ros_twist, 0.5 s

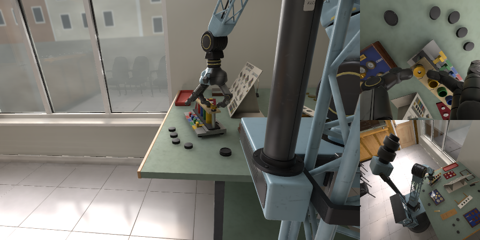R 487 303 146, 0 0 -100, 43 90 0, 30, tips 0 -28 158, 30 122 159, 0 25 160, -30 123 159. Base. Camera -404 337 441, 92 13 -38, 12 -99 -5

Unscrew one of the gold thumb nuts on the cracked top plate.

twist: {linear: {x: -0.001, y: -0.001, z: 0.000}, angular: {x: 0.01, y: 0.00, z: 0.03}}
gripper: {position: 0.020}
thumb: {thumb_x: 0.000, thumb_y: 0.009, thumb_z: 0.000}
index: {index_x: 0.000, index_y: -0.001, index_z: 0.001}
middle: {middle_x: 0.000, middle_y: -0.011, middle_z: 0.000}
ring: {ring_x: 0.000, ring_y: 0.000, ring_z: 0.000}
cmd_vel: {linear: {x: 0.000, y: 0.000}, angular: {z: 0.000}}
